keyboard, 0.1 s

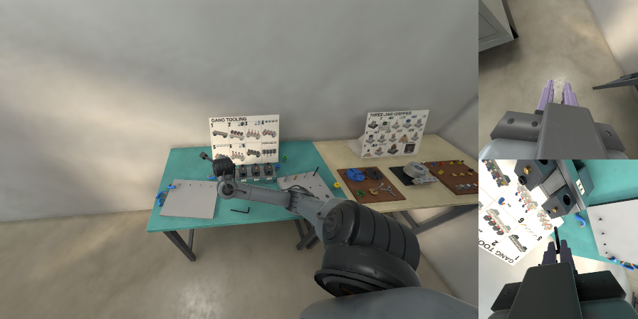R -99 600 533, -18 71 68, -35 60 -72, 12. L -460 571 -189, -59 79 15, 39 12 91, 20. Base. Head -65 46. Camera 1631, 0 72 69, 100 0 0

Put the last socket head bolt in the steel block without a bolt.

R> d6 r5 w4 k1 e5 j6 x12
